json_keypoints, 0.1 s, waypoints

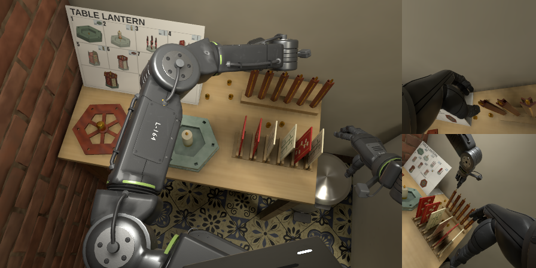R 464 -113 309, 3 18 -98, 84 53 12, 81, tips 13 -10 103, 18 89 104, 3 90 105, -11 90 102, -24 88 86. L 659 173 240, 0 0 -100, -69 -73 0, 30, tips 13 -18 105, 20 -61 105, 5 -61 105, -8 -34 56, -18 -33 51. Base. Camera 117 97 1063, 31 15 -94, 42 -91 0
{"right": {"points": [460.3, -134.8, 426.6, 421.7, -139.7, 302.4, 506.0, -86.2, 314.9], "thumb": [12.6, -10.4, 103.3], "index": [17.7, 89.1, 104.2], "middle": [3.3, 89.6, 105.2], "ring": [-10.5, 90.0, 102.1], "little": [-23.7, 87.9, 85.7]}, "left": {"points": [658.8, 173.1, 360.0, 641.7, 154.8, 240.0, 675.8, 191.1, 240.0], "thumb": [12.8, -18.4, 104.9], "index": [19.8, -60.9, 105.2], "middle": [5.2, -60.8, 105.1], "ring": [-8.4, -33.9, 55.7], "little": [-18.2, -33.0, 50.6]}, "base": [0.0, 0.0, 0.000]}

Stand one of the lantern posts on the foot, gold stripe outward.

{"right": {"points": [459.9, -134.7, 426.5, 421.8, -139.6, 302.2, 506.2, -86.3, 314.9], "thumb": [12.5, -10.3, 103.3], "index": [17.8, 89.0, 104.3], "middle": [3.3, 89.5, 105.3], "ring": [-10.6, 89.9, 102.2], "little": [-23.7, 87.8, 85.8]}, "left": {"points": [659.4, 174.3, 331.7, 642.4, 156.3, 211.7, 676.3, 192.0, 211.7], "thumb": [12.9, -18.1, 104.9], "index": [19.7, -60.9, 105.5], "middle": [5.2, -60.6, 105.4], "ring": [-8.4, -34.0, 55.3], "little": [-18.0, -33.1, 49.8]}, "base": [-0.1, -0.3, 0.000]}
